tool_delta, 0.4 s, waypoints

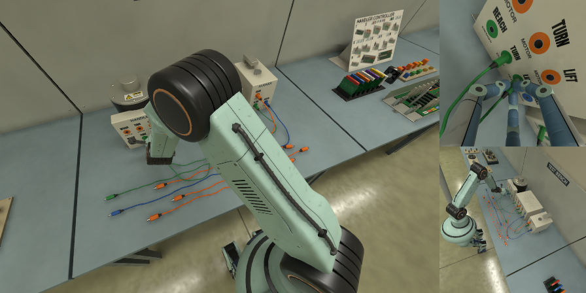R -283 607 469, -37 60 71, 62 -41 67, 9, tips 0 -13 147, 7 4 144, -13 9 147. Base. Head -22 55. Camera 670, 0 82 57, 100 0 0

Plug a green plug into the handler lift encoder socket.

R498500501500500500491t500503499i500500500m504495498 B500500500
